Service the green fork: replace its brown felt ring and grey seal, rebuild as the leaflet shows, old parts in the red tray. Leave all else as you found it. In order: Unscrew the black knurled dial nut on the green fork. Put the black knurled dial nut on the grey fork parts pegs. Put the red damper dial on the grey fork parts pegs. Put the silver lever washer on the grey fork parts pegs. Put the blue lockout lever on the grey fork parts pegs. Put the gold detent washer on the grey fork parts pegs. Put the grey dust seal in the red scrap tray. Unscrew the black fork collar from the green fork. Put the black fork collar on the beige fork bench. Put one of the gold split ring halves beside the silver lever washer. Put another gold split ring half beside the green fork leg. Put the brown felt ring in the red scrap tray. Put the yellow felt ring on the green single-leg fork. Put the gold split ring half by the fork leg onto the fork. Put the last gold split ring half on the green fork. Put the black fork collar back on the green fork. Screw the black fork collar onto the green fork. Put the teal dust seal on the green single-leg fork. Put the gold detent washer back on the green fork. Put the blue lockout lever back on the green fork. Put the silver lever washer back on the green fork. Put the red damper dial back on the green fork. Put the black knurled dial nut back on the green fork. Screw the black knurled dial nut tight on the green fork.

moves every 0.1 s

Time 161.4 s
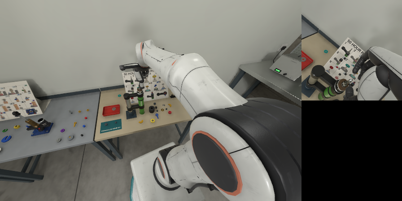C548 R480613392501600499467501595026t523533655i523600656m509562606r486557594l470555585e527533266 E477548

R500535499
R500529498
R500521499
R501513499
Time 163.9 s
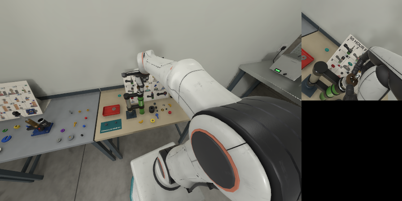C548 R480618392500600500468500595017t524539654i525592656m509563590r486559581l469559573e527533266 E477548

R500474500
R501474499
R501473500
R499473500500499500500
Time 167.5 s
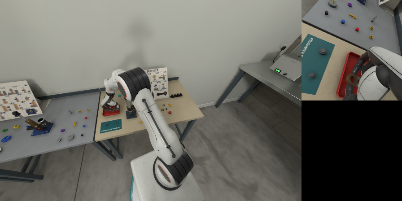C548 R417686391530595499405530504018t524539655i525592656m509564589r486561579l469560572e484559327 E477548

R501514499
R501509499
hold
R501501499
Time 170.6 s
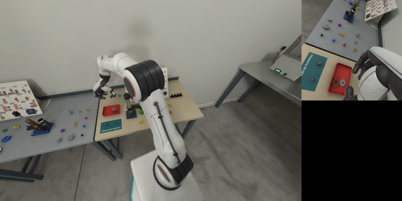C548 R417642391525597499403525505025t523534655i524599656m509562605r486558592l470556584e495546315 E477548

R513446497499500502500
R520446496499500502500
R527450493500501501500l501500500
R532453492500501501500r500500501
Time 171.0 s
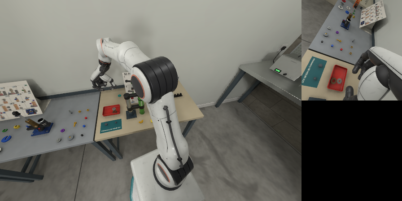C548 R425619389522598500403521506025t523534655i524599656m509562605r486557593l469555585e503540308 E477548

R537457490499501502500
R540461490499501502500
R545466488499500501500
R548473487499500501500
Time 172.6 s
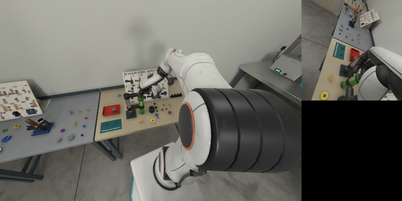C548 R498625369506600499401506510025t523534655i524599656m509562605r486557594l470555585e523532272 E477548

R516553496500501501500
R509553498500500501500
R504554499501500501500
R502555499501501501500
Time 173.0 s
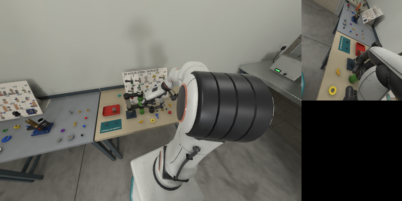C548 R503649368503600499401503511025t523534655i524599656m509562605r486557594l470555585e524532282 E477548

R501554499501501501500
R501554500502500502500
R501554500502500502500
R501551500
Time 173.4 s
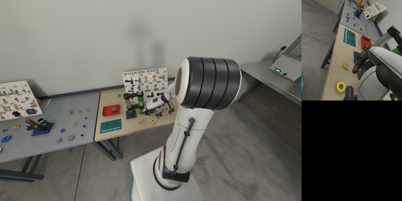C548 R503673368501600498401501511025t523534655i524599656m509562605r486557594l470555585e526535299 E477548

R500543499
R500530499502501501500
R500514500
hold
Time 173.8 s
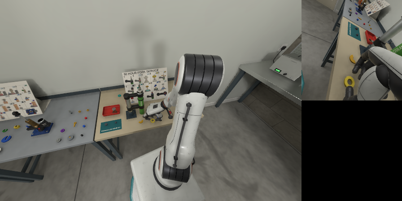C548 R503687368500600499401500512025t523534655i524599656m509562605r486557594l470555585e528539311 E477548

R500499500
hold
R500500500
R500505501
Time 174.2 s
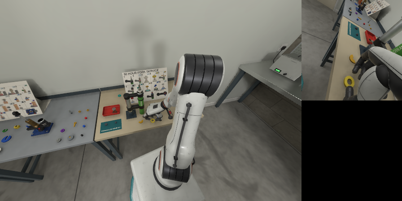C548 R503687368500600500401500512025t523534655i524599656m509562605r486557594l470555585e528538311 E477548

R499510503
R499511502
R500509500
R500505499
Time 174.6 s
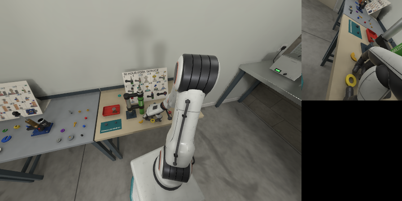C548 R503692369500600500401500512025t523534655i524599656m509562605r486557594l470555585e529540315 E477548

hold
hold
R500498500t501504500i500498501
R500496500t501506500i500496501
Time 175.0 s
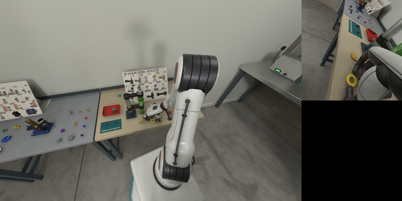C548 R503692369500600500401500512022t524537655i524597656m509562605r486557594l470555585e529541315 E477548

Ri500495500
Ri500495500
Ri501495500
Rt500501500i501495500
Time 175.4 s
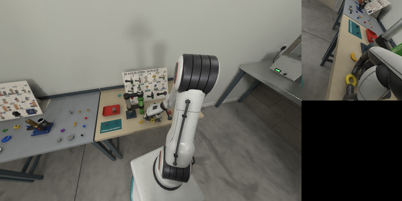C548 R503691369500600500401500512016t524540655i525592657m509562605r486557594l470555585e529540315 E477548

Rt500499499i500499499
Rt500501498i500498498m500500498r500500498l500501498
Ri500498498m500500495r500500496l501500496
Rt501504499i501496499r500500496l501500496
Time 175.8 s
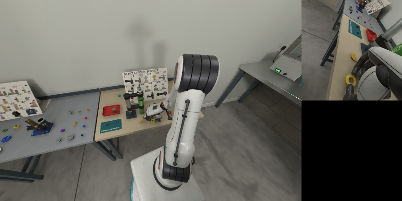C548 R503691369500600500401500512016t524539654i525591656m509562601r486557591l470556582e529540315 E477548

Rt501505499m500500495r500500496l501501496
Ri501495499m500500496r500500496l501501496
Rt500506499m500500496r500501496
Rt501507498i501494498m500500496r500501496l500501497
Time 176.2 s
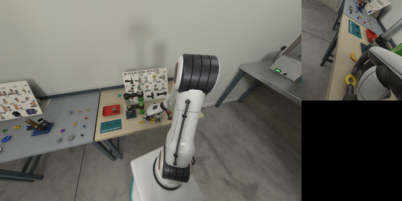C548 R503691369500600500401500512016t524540654i525591656m509562596r486558586l470557577e529540315 E477548

Rm500500496r500501496l500501497
Rm500500496r500501496l500501497
R500499499m500501496l500501497
Rr499502498
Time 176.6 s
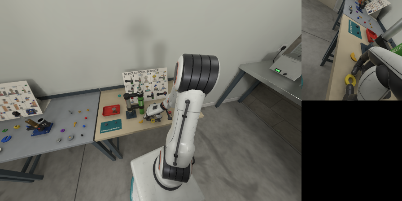C548 R503691369500600500401500512016t524540654i525591656m509563590r486559581l469558573e529540315 E477548

R500498500
R500497500m500501499r499502498l500501499
R500497500
R500497500
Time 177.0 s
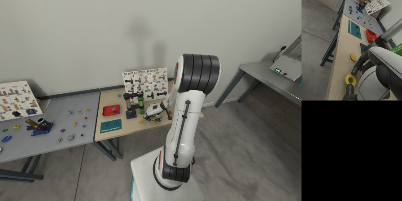C548 R503690369500600500401500512017t524540654i525591656m509564589r485561580l469559572e529540314 E477548

hold
hold
hold
R500488499500501500500
R500476499500503500500
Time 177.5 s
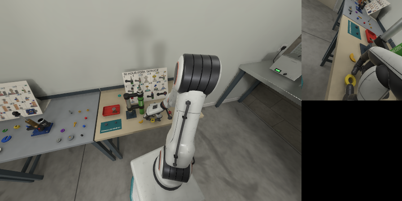C548 R503688369500600500401500513017t524540654i525591656m509564589r485561579l469560572e528539312 E477548

R501462499500507500500
R501453499500511500500
R500446499500513500500
R500447499499515500500
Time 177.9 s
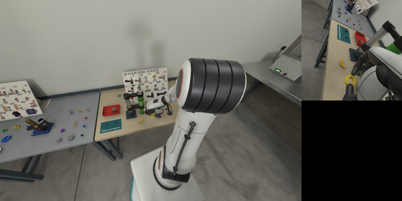C548 R503669369500600501404499527017t525540654i525591656m509564589r485561579l469560572e525533291 E477548

R500446500499517500500
R500447500499517500500
R500448500499518500500
R499450501499518500500
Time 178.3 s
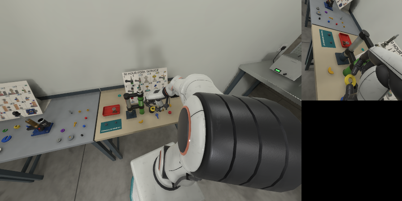C548 R503646369500600501414499552017t525540654i525591656m509564589r485561579l469560572e521533266 E477548

R497450502499518500500
R495451504499517500500
R493452507500517500500
R491452509500518500500
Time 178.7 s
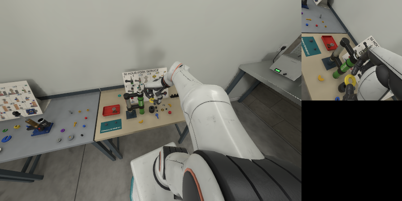C548 R501624371500600500431500573017t525540654i525591656m509564589r485561579l469560572e521537250 E477548

R488453512500518500500
R485453515500518500500
R481458519500517500500
R476464523500516500500
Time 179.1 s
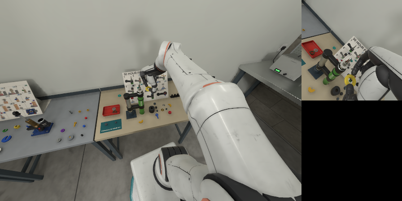C548 R495605377500600500453500589017t525540654i525591656m509564589r485561579l469560572e527537248 E477548

R471477528500514500500
R469491530501512501500
R473506526501510501500
R480518519501508501500
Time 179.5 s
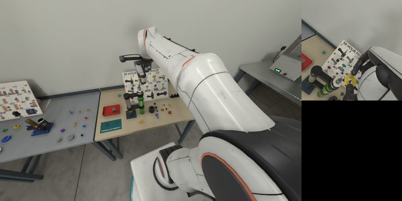C548 R482599389501600499471501596017t525540654i525591656m509564589r485561579l469560572e529534261 E477548

R490527510
R498531502501501501500
R501529499
R502523498
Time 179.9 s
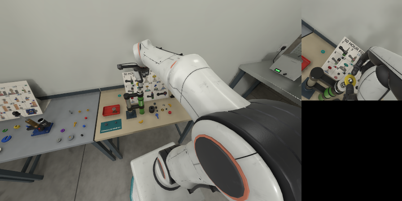C548 R479611392500600500475500597017t525540654i525591657m509564589r485561579l469560572e528533265 E477548

R502513499
hold
hold
hold
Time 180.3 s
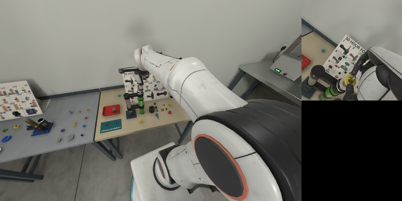C548 R480614392500600500475500597017t525540654i525591657m509564589r485561579l469560572e528533265 E477548

R500503499
R500505499
R500504500
R500503500
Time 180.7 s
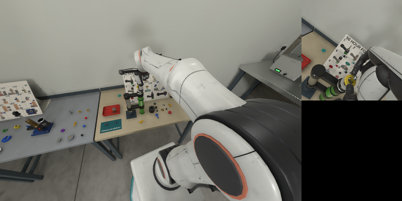C548 R479616392500600500475500597017t525540654i525591657m509564589r485561579l469560572e528533265 E477548

R500503500
R501502500
R501502499
R501502499
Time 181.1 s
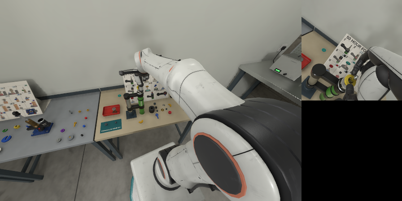C548 R480617392500600500475500597017t525540654i525591657m509564589r485561579l469560572e528533266 E477548

R500502500
R500502500
hold
hold
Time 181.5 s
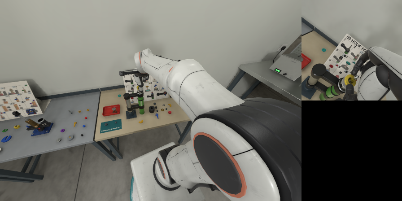C548 R479618392500600500475500597017t525540654i525591656m509564589r485561579l469560572e528533266 E477548

R501497500
R501493500
R501493500
hold
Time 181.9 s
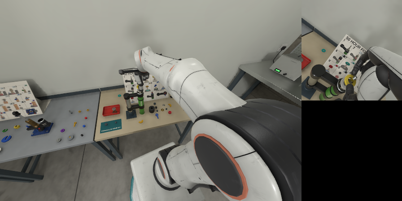C548 R480616392500600500475500597017t525540654i525591657m509564589r485561579l469560572e528533265 E477548

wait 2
R500500500
R500501500
hold
R500501499t502507498i500494498
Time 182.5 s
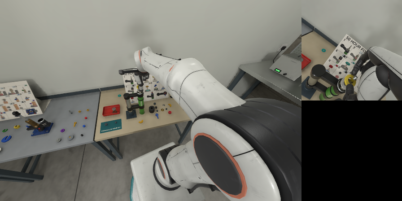C548 R479616392500600500475500597017t525540654i525591657m509564589r485561579l469560572e528533266 E477548

R500501499
R500502500
hold
R501500499
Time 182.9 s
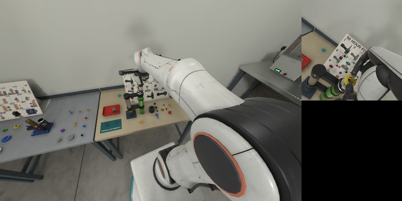C548 R479617392500600500475500597016t526540655i524591657m509564589r485561579l469560572e528533266 E477548

hold
R502500499
R502501501
R500500501
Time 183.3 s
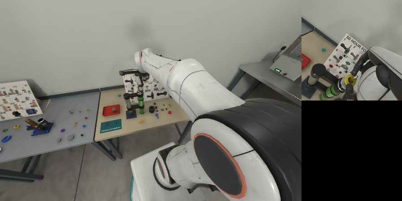C548 R480617392500600500475500597016t526540655i524591657m509564589r485561579l469560572e528533266 E477548

hold
R499500499
hold
R501500499
